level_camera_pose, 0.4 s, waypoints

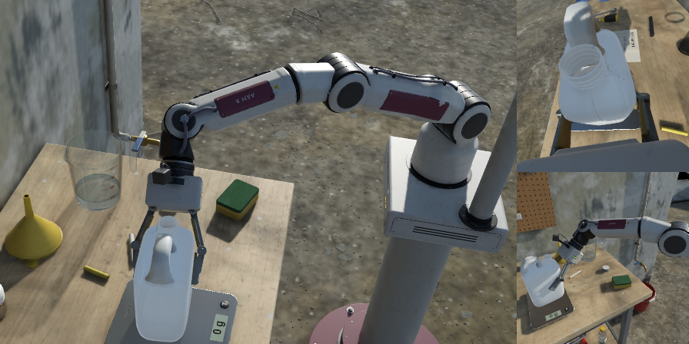R -81 918 800, -2 67 -75, -100 1 3, 90. Camera 1033, 6 64 77, 100 -9 0
R480730450498567425400501503090

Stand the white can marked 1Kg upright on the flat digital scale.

R480731450499567425400501502078
